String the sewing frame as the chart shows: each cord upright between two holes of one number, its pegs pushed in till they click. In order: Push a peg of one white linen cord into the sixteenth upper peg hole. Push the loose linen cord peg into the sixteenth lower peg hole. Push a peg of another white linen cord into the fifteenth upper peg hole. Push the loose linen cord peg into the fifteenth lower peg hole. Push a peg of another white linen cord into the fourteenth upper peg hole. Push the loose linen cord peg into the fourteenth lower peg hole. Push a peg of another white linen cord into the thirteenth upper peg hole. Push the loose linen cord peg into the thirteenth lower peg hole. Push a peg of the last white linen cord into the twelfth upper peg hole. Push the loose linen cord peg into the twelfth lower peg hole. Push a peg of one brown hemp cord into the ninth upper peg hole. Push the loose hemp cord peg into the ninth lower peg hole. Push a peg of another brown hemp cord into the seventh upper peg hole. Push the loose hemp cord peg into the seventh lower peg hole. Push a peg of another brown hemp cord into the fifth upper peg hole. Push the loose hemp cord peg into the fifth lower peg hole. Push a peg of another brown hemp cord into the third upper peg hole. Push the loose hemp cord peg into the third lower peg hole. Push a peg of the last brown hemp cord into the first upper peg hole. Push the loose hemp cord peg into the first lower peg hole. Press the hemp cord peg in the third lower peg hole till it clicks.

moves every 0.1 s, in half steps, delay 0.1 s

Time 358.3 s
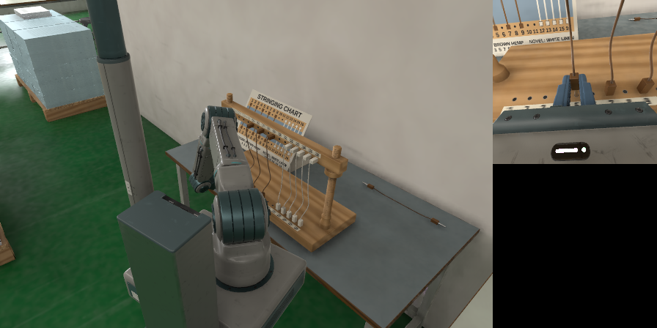C533 R498720565573534560564499423013e478621498

R500512498
R500512498
R500514498
R500514498
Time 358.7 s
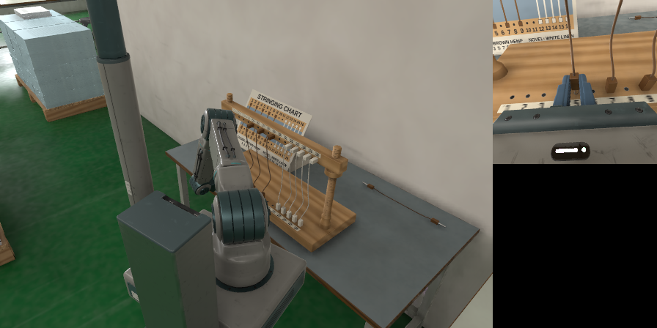C533 R498722565573533560564500423013e478623498

R500514498
R500516498
R500516498
R500516498
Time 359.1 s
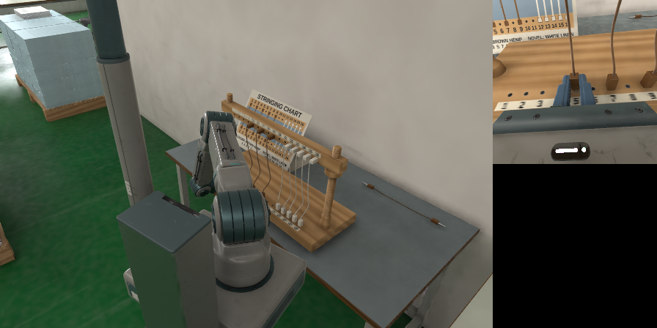C533 R498724565573533560564500423013e477626498

R500514498
R500514498
R500512500
hold
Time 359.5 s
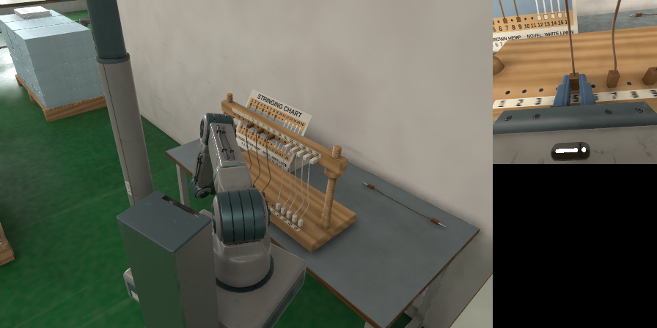C533 R498725565573533560564500423013e477627498

hold
R500504498
R500502498
R500498500
hold
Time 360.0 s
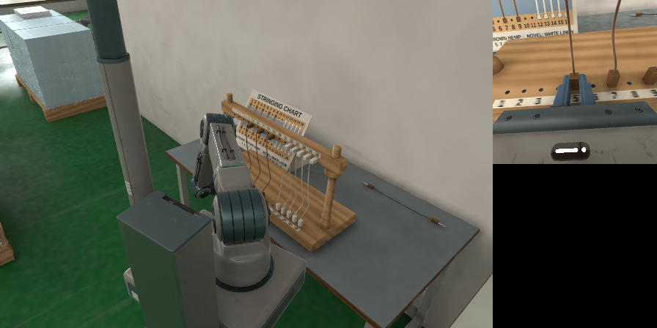C533 R498725565573533560564500423013e477627498

R500502500
hold
hold
R500502498500500500514
R500502498500500500506
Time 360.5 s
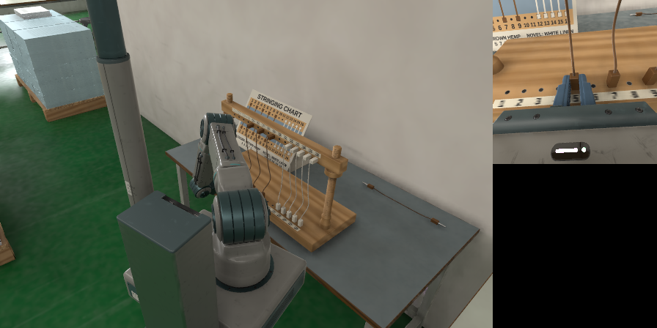C533 R498725565573533560564499423013e477627498

R498500496
R493496495
R489494491
R484492486
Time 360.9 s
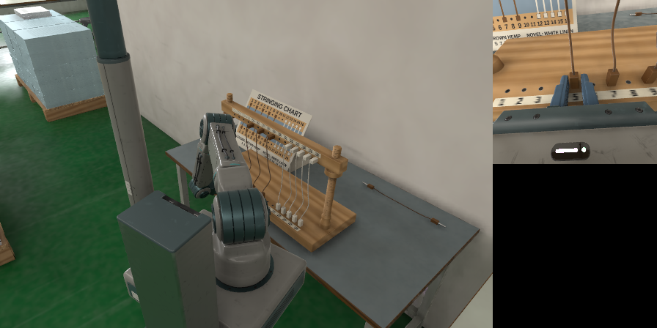C533 R497725564573533560564499423019e476626498

R482488480498502502500
R481484474496504504500
R482480466495508509500
R485476459491512513500e516454496
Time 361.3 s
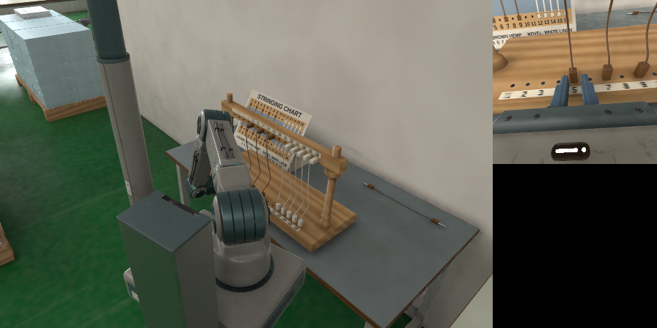C533 R493723559573536558562499422019e475620497

R491470455490516517500e528446497
R498468450488518519500
R512470444490520517500
R525478439490522515500
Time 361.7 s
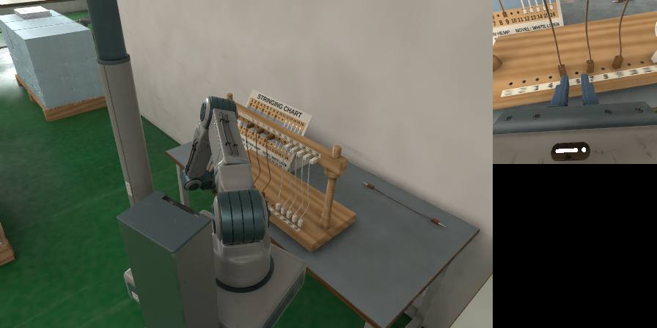C533 R491717551574547548555501416019e480611496

R543482431492522515500
R554484422495522513500
R561488417497520512500e553456488
R563490416495520511500e557460488
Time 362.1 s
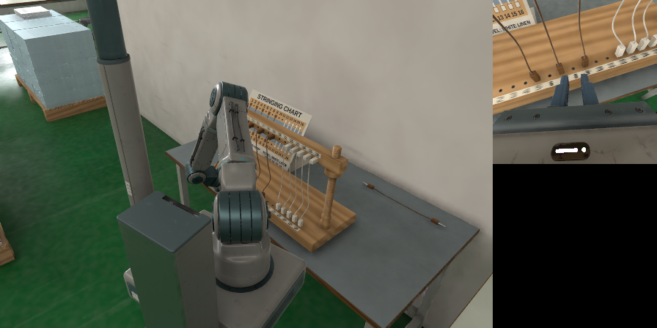C533 R499713536574557534541501409019e488600494

R565488416495522511500
R563488416495522511500
R563486418497522510500
R563486418497522510500
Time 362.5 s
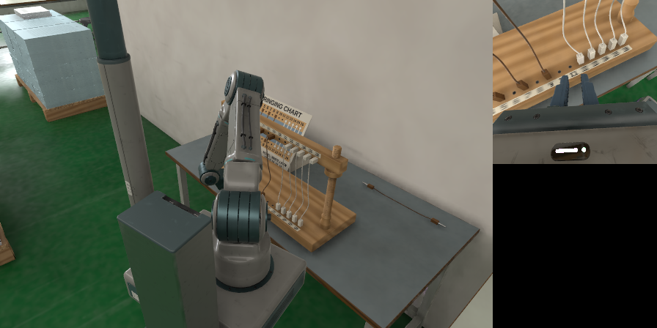C533 R514710517573565520526501403019e502589490

R561486417495522513500
R559488415495522513500e561464469
R557488419497524510500
R556488423499524510500
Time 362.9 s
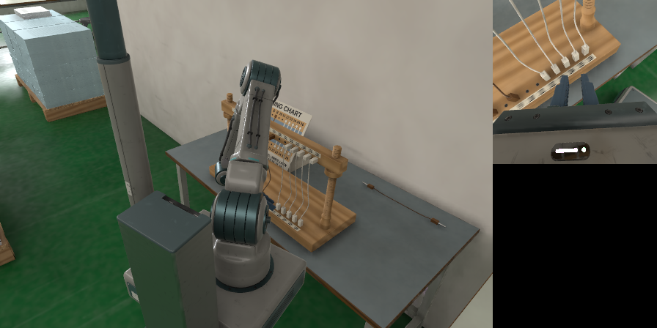C533 R527708499570571507510501401019e514581484

R554490426501526512500
R554494428502528514500
R556496429502530514500
R555496431499530512500
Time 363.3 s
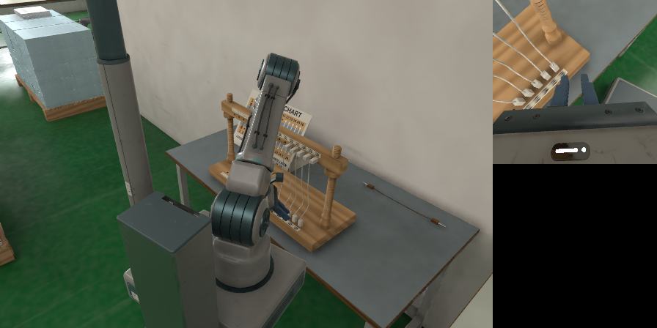C533 R537706486564577497493502400019e522576478

R555494430501528512500
R556494429501528512500
R561496431501528512500e556480445
R563498435501528510500e554484446
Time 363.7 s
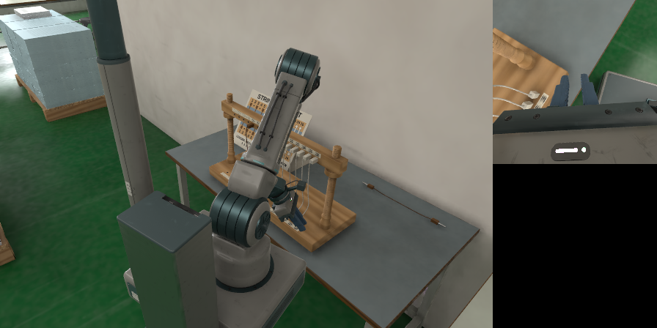C533 R549705471555582485473501404019e532571468

R567500434503526508500e551488448
R569502436503524506500e547490450
R573502435503524506500
R575500437502524504500
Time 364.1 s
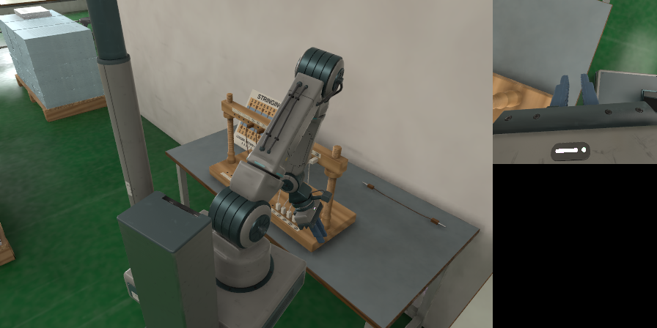C533 R562705457546586477455500411019e543568457

R576500443504524504500
R579502451505522506500
R585504468503518506500
R587506486503514506500
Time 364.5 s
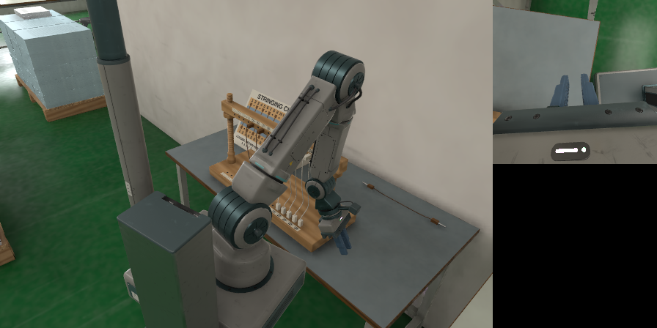C533 R579705446538588472440500420019e552567447

R588508510504510504500
R592510528504506504500
R595510538504504504500e545534475
R595510538505504506500
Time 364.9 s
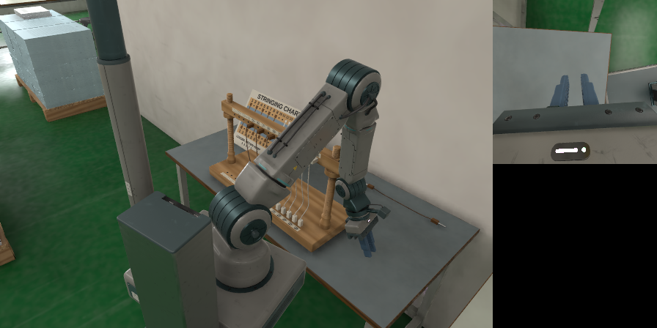C533 R600707448532590471434500425019e562573440

R592510534505504506500
R592510532504504504500
R592512534506504503500
R590510532506504503500
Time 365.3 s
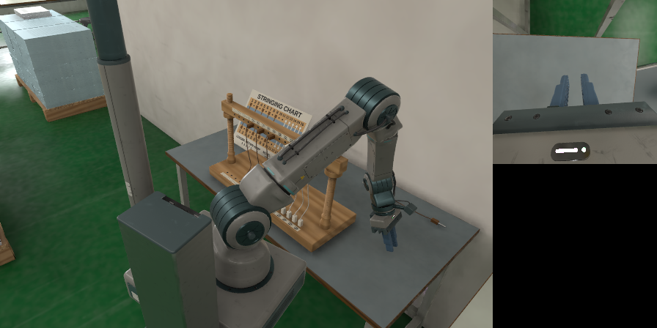C533 R617709454528592473431499427019e569580436

R584510529504504504500
R571508526504502504500
R548506519
R529502511502500500500
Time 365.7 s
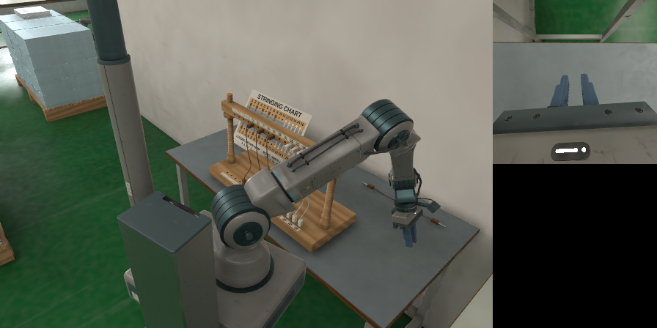C533 R636711461524594475429500429019e578593433

R513500507
hold
hold
hold
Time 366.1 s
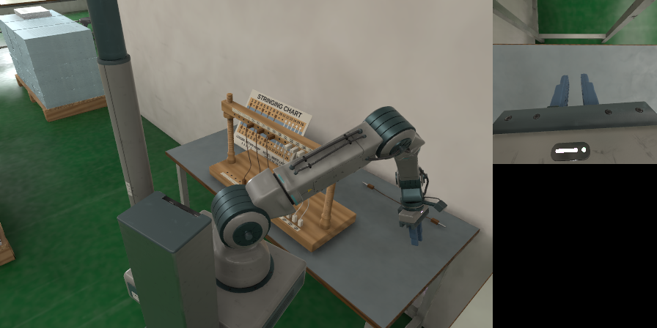C533 R638712462524594476429500429019e579594433

R500500500 B503500500
B512500500
B525500500
B538500500
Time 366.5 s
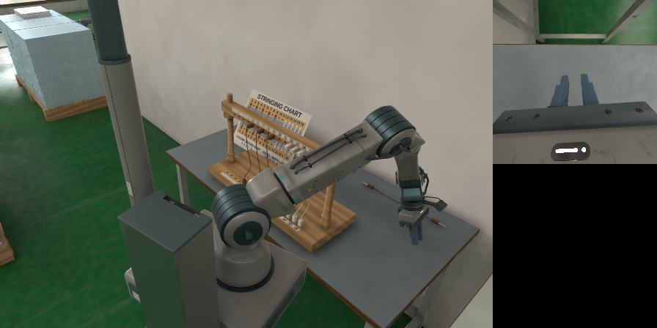C533 R639711463525594476429500429019e580594434

B549500500
B558500501
B563500501
B565500501
